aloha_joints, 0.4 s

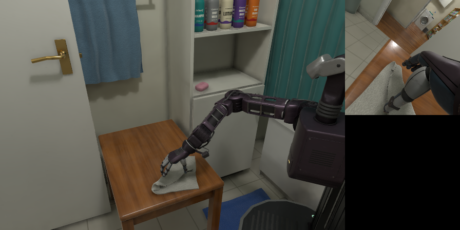R joints 88 17 -100 93 -129 47 -125, 543 105 577, 11 9 -99, 76 63 14, 81, tips 13 -10 103, 18 87 105, 3 89 105, -11 89 102, -23 87 86. Torso joints 299. Camera 239 829 1299, 34 -80 -49, -92 -38 -2
[1.527, 0.296, -1.753, 1.632, -2.256, 0.812, -2.183, 1.00, 0.013, -0.010, 0.103, 0.018, 0.087, 0.105, 0.003, 0.089, 0.105, -0.011, 0.089, 0.102, -0.023, 0.087, 0.086, 0.299]

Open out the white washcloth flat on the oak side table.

[1.526, 0.436, -1.765, 1.738, -2.274, 0.938, -2.062, 0.58, 0.013, 0.009, 0.105, 0.018, 0.068, 0.106, 0.003, 0.067, 0.105, -0.011, 0.068, 0.102, -0.023, 0.071, 0.092, 0.299]
